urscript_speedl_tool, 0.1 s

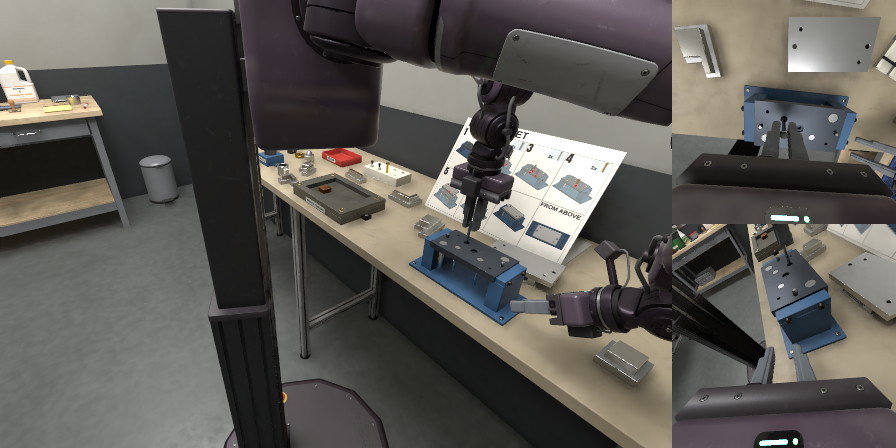R 347 444 483, -50 57 65, 87 28 42, 26. L 298 374 663, 0 100 0, 61 0 -80, 11. Base. Camera 510, 0 49 87, 100 -1 0

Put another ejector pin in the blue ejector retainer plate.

speedl(in_tool([0.000, 0.000, 0.000, 0.00, 0.00, 0.00]), a=5) # right
rq_move(195) # right
speedl(in_tool([-0.005, -0.003, 0.029, 0.00, 0.00, 0.00]), a=5) # left
rq_move(255) # left
set_base([0.000, 0.000, 0.00])
